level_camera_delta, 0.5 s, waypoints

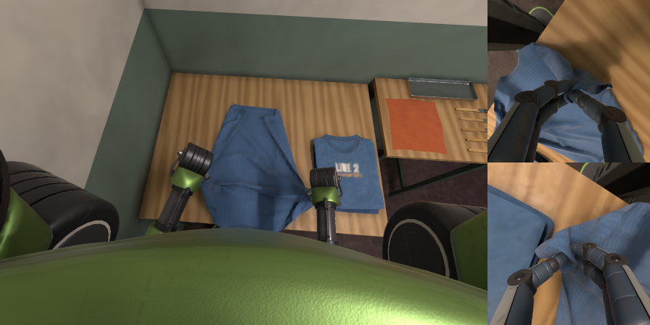R 284 888 185, -12 98 -15, -89 -17 -43, 0, tips 0 -6 143, 12 8 145, -12 7 145. L -154 781 238, 5 99 -15, -55 15 82, 0, tips 0 7 146, 12 -4 146, -12 -4 148. Base. Camera 977, 0 94 35, 100 0 0

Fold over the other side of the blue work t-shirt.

R500501500500499501500t500519489i500484492m500484492 L580502488502523499500t500472483i500520489m500524487 B500500500
